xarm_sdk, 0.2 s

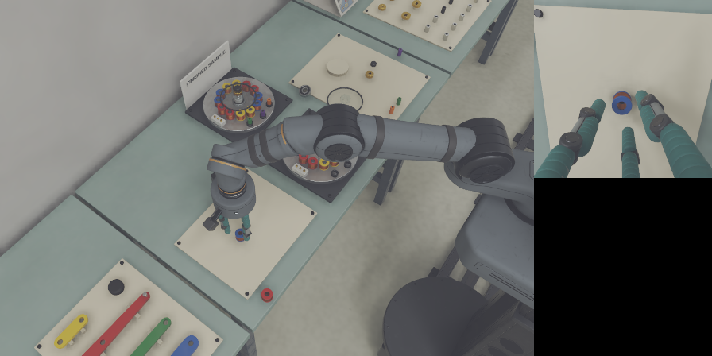R 607 350 906, -1 -1 -100, 70 71 -1, 45. Base. Camera 177 755 2035, 35 -42 -84, -79 -61 -2
arm.set_servo_cartesian([606.9, 349.9, 906.0, -179.5, 0.0, 135.3])
arm.set_gripper_position(302)
base.move(0.0, 0.0, 0.0)

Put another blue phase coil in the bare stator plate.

arm.set_servo_cartesian([605.9, 350.9, 893.0, -179.5, 0.0, 134.9])
base.move(0.0, -0.1, 0.0)
